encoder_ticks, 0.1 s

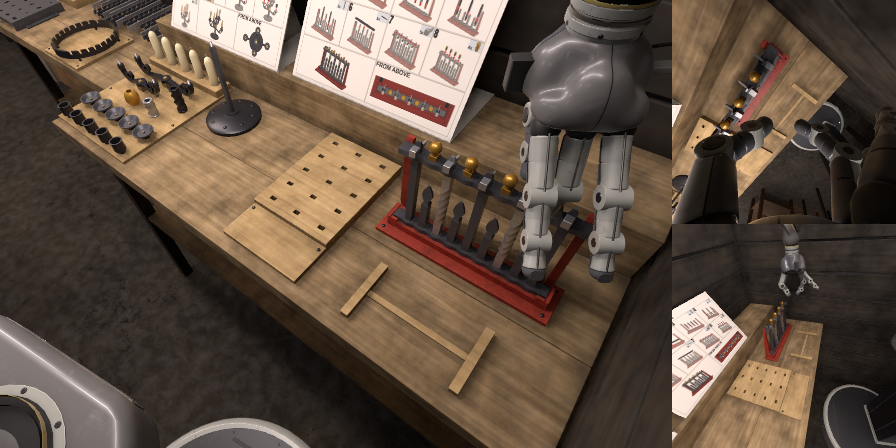R joints 1 37 -48 86 3 82 82, 554 -333 315, -2 -3 -100, -92 -38 3, 28, tips 0 -27 176, 30 119 162, 0 24 178, -30 122 160. Torso joints 834. Base. Camera 170 -303 668, 52 33 -79, 47 -88 -6
2059,2469,1505,3021,2077,2985,2981,28,0,-27,176,30,119,162,0,24,178,-30,122,160,834,0,0,2048

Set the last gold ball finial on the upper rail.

2017,2410,1481,3098,2052,2964,2990,28,0,-27,176,30,124,157,0,24,178,-30,125,156,834,0,0,2048
